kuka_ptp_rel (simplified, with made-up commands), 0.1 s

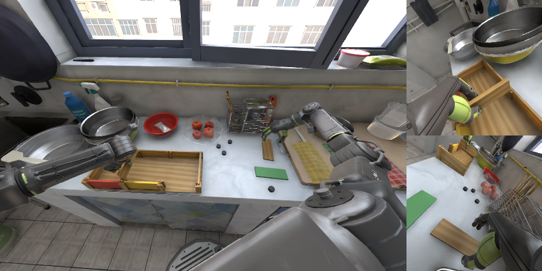R joints 24 68 -15 49 106 -83 -88, 398 -595 68, 0 1 -100, 63 78 1, 69, tips 15 4 124, 23 89 125, 6 89 125, -10 40 66, -22 39 60. L joints 82 26 -101 93 49 -91 136, 549 135 89, 15 -14 -98, -51 -86 4, 3, tips 16 -33 125, 23 -52 125, 7 -51 123, -10 -43 55, -22 -42 51. Torso joints 422. Base. Head -25 45. Camera 96 -37 613, 64 -30 -71, -42 -91 0

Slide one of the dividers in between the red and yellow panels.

L: PTP_REL {A1 -0.13, A2 0.01, A3 -0.05, A4 -0.01, A5 -0.19, A6 0.15, A7 0.10}
L: GRIP(0.0)
